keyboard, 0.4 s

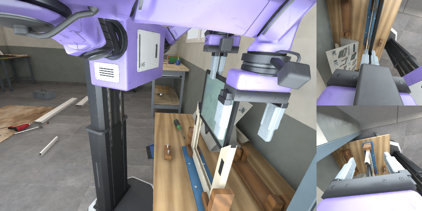R 181 157 275, 0 100 0, -100 0 -1, 85. L 198 86 522, 1 100 0, -100 1 -2, 8. Base. Camera 496, 2 37 93, 100 -5 0

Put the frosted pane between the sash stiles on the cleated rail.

L> a1 f64 w1 x8
